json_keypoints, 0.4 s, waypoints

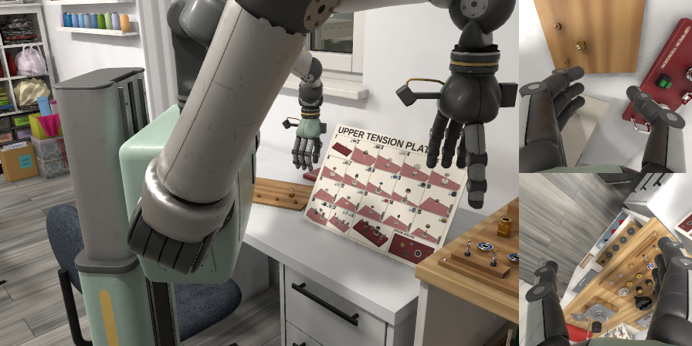R 467 -131 377, 0 0 -100, 0 100 0, 126, tips 0 -75 145, 23 74 147, 0 74 147, -23 74 147. L 241 647 122, -1 -4 -100, 47 88 -4, 56, tips 0 38 145, 23 -36 147, 0 -36 147, -23 -36 147. Base. Camera 260 -788 629, -12 93 -35, 99 11 -4
{"right": {"points": [466.8, -130.6, 496.6, 466.5, -203.8, 376.7, 466.6, -57.7, 376.5], "thumb": [0.0, -75.3, 145.1], "index": [23.0, 73.6, 146.7], "middle": [0.0, 73.6, 146.7], "ring": [-23.0, 73.6, 146.7]}, "left": {"points": [242.5, 651.7, 241.4, 258.7, 680.9, 120.0, 223.1, 613.3, 123.0], "thumb": [0.0, 37.7, 145.2], "index": [23.0, -35.5, 146.9], "middle": [0.0, -36.4, 146.7], "ring": [-23.0, -36.1, 146.9]}, "base": [0.0, 0.0, 0.000]}

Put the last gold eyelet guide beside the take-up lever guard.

{"right": {"points": [466.7, -130.7, 496.4, 466.6, -203.9, 376.5, 466.7, -57.8, 376.4]}, "left": {"points": [188.2, 623.9, 220.1, 199.9, 653.2, 98.2, 171.0, 582.9, 102.3], "thumb": [0.0, 37.3, 145.2], "index": [23.0, -35.4, 147.0], "middle": [0.0, -36.1, 146.7], "ring": [-23.0, -36.0, 147.0]}}
